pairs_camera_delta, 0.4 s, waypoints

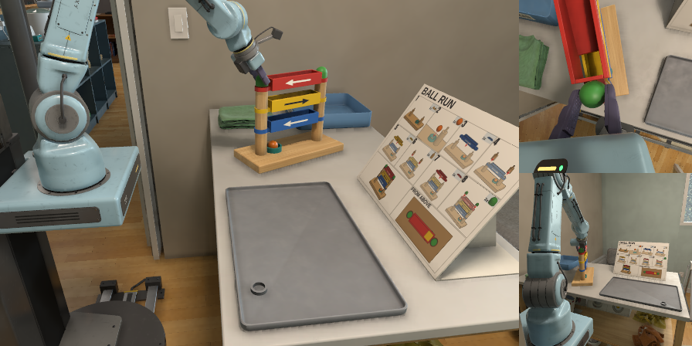R 14 -257 1067, 48 60 64, 54 37 -76, 34. Base. Camera 496, 0 -90 -44

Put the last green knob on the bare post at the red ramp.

position x=+0 y=+2 z=+3 rotation rx=+0.0 ry=+0.0 rz=+0.0 grip=-34 | base forward=+0 left=+0 turn_left=+0.0
